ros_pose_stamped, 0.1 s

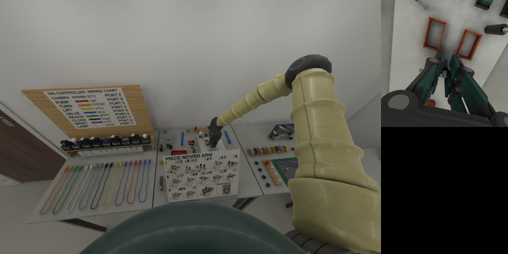R 725 -237 46, 3 0 -100, 9 -100 0, 13. Base. Head -5 45. Camera 131 -8 847, 70 -6 -71, -9 -100 0
pose: {position: {x: 0.7247, y: -0.2366, z: 0.0455}, orientation: {x: 0.999, y: 0.047, z: 0.016, w: 0.001}}
gripper: {position: 0.0129}
base: {forward: 0.0000, left: 0.0000, turn_left: 0.000}
head: {pan: -0.089, tilt: 0.785}

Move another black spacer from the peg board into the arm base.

pose: {position: {x: 0.7249, y: -0.2365, z: 0.0460}, orientation: {x: 0.999, y: 0.047, z: 0.016, w: 0.001}}
gripper: {position: 0.0207}
base: {forward: 0.0001, left: 0.0000, turn_left: 0.000}
